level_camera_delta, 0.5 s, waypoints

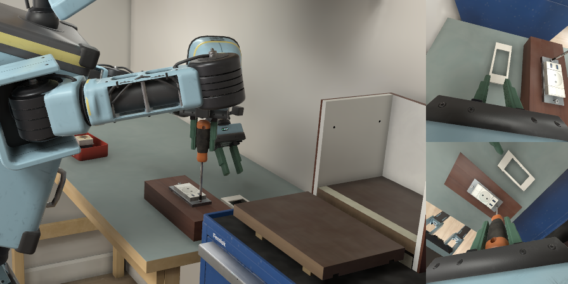R 3 525 1601, 0 100 -1, 99 0 -14, 33. L 84 643 1762, 31 77 -56, -87 0 -49, 30. Base. Camera 728, 2 31 95, 100 -5 0

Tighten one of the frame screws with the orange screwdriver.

R502505499500639500467 L500500500
